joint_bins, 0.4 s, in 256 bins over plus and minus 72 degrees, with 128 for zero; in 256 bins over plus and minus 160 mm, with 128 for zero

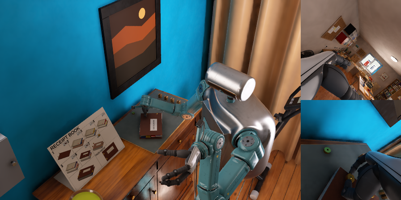R joints 10 26 16 97 -16 -111 80, 339 -555 42, 0 0 -100, -30 -96 0, 7, tips 18 31 107, 20 61 109, 7 45 63. L joints 65 32 1 128 -1 -105 102, 465 407 611, 99 -11 0, -11 -99 0, 96, tips 15 12 123, 21 -106 124, 4 -106 125. Torso joints 513. Base. Camera 621 1024 1339, -16 -79 -59, -97 22 -3

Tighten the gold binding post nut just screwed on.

125 129 128 131 130 130 125 23 126 114 134 128 142 135 128 128 128 128 128 128 128 128 128 128 255 128 128 128 128 128 128 128 128 128 128 128 128 128
